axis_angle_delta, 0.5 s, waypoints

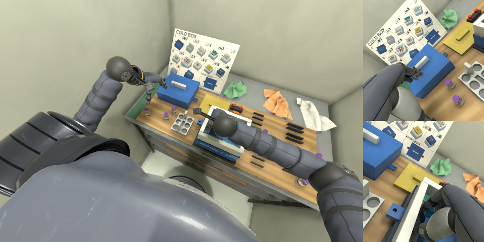R 454 41 123, 2 17 -99, 100 -1 1, 8, tips 18 29 125, 18 60 126, 7 45 63, -10 43 56, -22 41 51. L 421 318 225, 0 0 -100, -98 17 0, 96, tips 15 12 123, 21 -106 124, 4 -106 125, -13 -107 122, -28 -104 102. Base. Camera 110 30 684, 44 23 -87, 45 -89 0

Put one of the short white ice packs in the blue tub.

right position: 0.1 -0.2 6.3; rotation: -0.32 -0.04 0.95 5.6; gripper: 2.7; thumb: -0.2 -1.3 0.0; index: -0.1 1.6 -0.1; middle: 0.0 -0.2 0.6; ring: 0.0 -0.2 0.3; little: 0.0 -0.1 0.3
base: 0.0 0.0 0.0
